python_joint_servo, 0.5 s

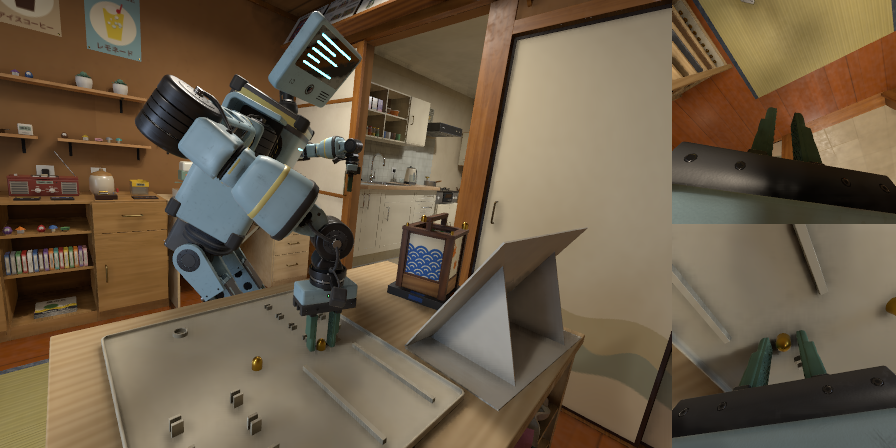R joints 93 101 -103 111 81 -56 -103, 280 -556 21, 0 1 -100, -90 -43 0, 32. L joints 108 86 -72 121 94 -98 35, 380 433 239, 0 0 -100, -1 100 0, 20. Torso joints 407. Base. Camera 265 -1092 360, 4 98 -19, 100 -2 9
right.servo_j([1.632, 1.760, -1.790, 1.940, 1.413, -0.974, -1.802])
right.gripper.move(0.032)
left.servo_j([1.880, 1.506, -1.252, 2.112, 1.645, -1.718, 0.617])
left.gripper.move(0.020)
torso.move(0.407)
base.move(0.000, 0.000, 0.000)

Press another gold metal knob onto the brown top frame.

right.servo_j([1.630, 1.759, -1.791, 1.938, 1.412, -0.970, -1.801])
right.gripper.move(0.003)
